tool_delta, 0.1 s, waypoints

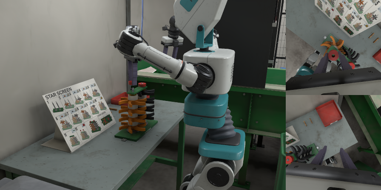R 159 286 1741, -13 97 23, 87 0 49, 57. L -52 338 1431, 0 100 0, -41 0 91, 41. Base. Camera 630, 0 27 96, 100 -1 0

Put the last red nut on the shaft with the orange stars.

R500500499 L500500502500500500490 B501500500
